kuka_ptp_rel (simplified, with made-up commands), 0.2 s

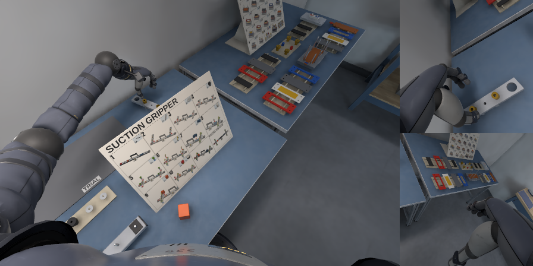R joints -13 64 62 127 82 -107 15, 338 -458 417, 0 0 -100, 100 0 0, 96, tips 15 -12 123, 21 106 124, 4 106 125, -13 107 122, -28 104 102. L joints 47 33 -37 63 56 -57 -13, 682 289 116, -1 -1 -100, -92 39 1, 55, tips 15 -12 125, 24 -82 126, 7 -82 125, -10 -40 66, -21 -40 59. Torso joints 812. Base. Head 6 57. Camera 120 7 690, 54 6 -84, 10 -99 0

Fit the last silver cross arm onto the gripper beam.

L: PTP_REL {A1 -0.86, A2 -2.44, A3 -0.29, A4 -5.56, A5 -1.08, A6 4.32, A7 -1.50}
L: GRIP(55.4)
